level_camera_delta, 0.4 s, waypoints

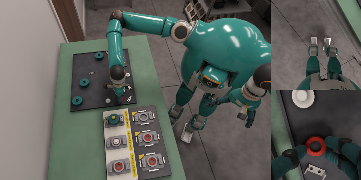R -82 883 503, -1 100 2, -3 -2 100, 25, tips 0 -21 145, 12 20 147, -12 20 147. L 356 609 278, 0 100 0, -87 0 49, 126, tips 0 75 145, 12 -74 147, -12 -74 147. Base. Camera 916, 0 85 53, 100 -1 0

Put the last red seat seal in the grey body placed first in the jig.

R500502500499501500498t500504500i500498500m500497500 L500500501
